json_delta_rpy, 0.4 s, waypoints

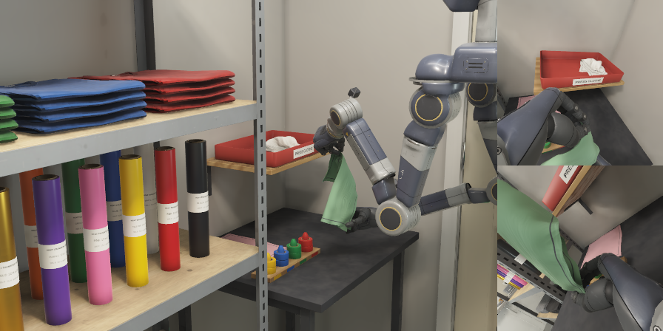R 405 51 890, -1 99 -11, 100 1 0, 7, tips 15 35 125, 23 61 125, 6 54 125, -10 40 66, -22 39 59. L 441 44 1117, 0 -71 -71, -100 0 0, 0, tips 18 -37 124, 24 -45 124, 5 -44 124, -10 -43 56, -22 -42 51. Base. Camera -461 1659 1490, 59 -77 -22, -80 -61 -2

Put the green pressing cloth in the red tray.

{"right": {"position": {"x": -1.5, "y": 0.3, "z": -0.5}, "grip": 0.00, "thumb": {"thumb_x": 0.0, "thumb_y": 8.0, "thumb_z": -0.2}, "index": {"index_x": 0.1, "index_y": -7.4, "index_z": 0.1}, "middle": {"middle_x": 0.1, "middle_y": -7.6, "middle_z": 0.2}, "ring": {"ring_x": 0.0, "ring_y": 0.0, "ring_z": 0.1}, "little": {"little_x": 0.2, "little_y": 0.0, "little_z": 0.1}}, "left": {"position": {"x": -0.1, "y": -0.2, "z": 0.1}, "thumb": {"thumb_x": -0.9, "thumb_y": -18.6, "thumb_z": -7.7}, "index": {"index_x": -3.6, "index_y": 8.2, "index_z": -3.9}, "middle": {"middle_x": -0.1, "middle_y": 7.8, "middle_z": -4.3}, "ring": {"ring_x": -0.1, "ring_y": 0.2, "ring_z": 0.0}, "little": {"little_x": 0.6, "little_y": 0.7, "little_z": 0.4}}}
